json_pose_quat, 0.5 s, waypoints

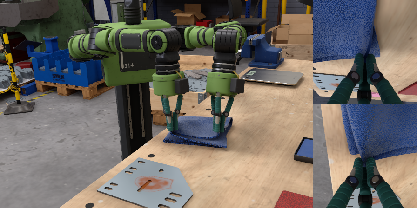R 629 -11 932, 13 0 -99, 8 100 1, 7. L 676 103 929, 26 -21 -94, 14 97 -17, 5. Camera 1522 -245 1342, -92 20 -35, 23 97 -5
{"right": {"position": [0.629, -0.011, 0.932], "rotation": [0.066, 0.042, 0.997, 0.001], "gripper": 0.007}, "left": {"position": [0.676, 0.103, 0.929], "rotation": [0.139, 0.060, 0.984, -0.096], "gripper": 0.005}}

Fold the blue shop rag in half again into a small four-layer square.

{"right": {"position": [0.625, -0.018, 0.935], "rotation": [0.066, 0.041, 0.997, 0.001]}, "left": {"position": [0.679, 0.093, 0.929], "rotation": [0.138, 0.060, 0.984, -0.097], "gripper": 0.007}}
